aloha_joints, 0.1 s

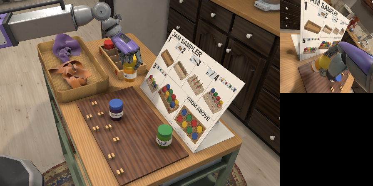R joints 36 99 202 -23 -70 40, 646 -496 169, 0 -1 -100, 29 -96 1, 44, tips 15 16 122, 25 75 123, 6 76 123, -8 28 65, -17 31 57. Torso joints 640. Base. Camera 14 -1176 769, 55 55 -63, 71 -70 2
[0.622, 1.732, 0.202, -0.404, -1.213, 0.697, 0.48, 0.015, 0.016, 0.122, 0.025, 0.075, 0.123, 0.006, 0.076, 0.123, -0.008, 0.028, 0.065, -0.017, 0.031, 0.057, 0.640, 0.000, 0.000, 0.000]

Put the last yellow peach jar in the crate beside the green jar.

[0.542, 1.734, 0.194, -0.422, -1.243, 0.735, 0.32, 0.016, 0.036, 0.117, 0.023, 0.062, 0.121, 0.006, 0.064, 0.120, -0.008, 0.028, 0.064, -0.016, 0.030, 0.058, 0.640, 0.000, 0.000, 0.000]
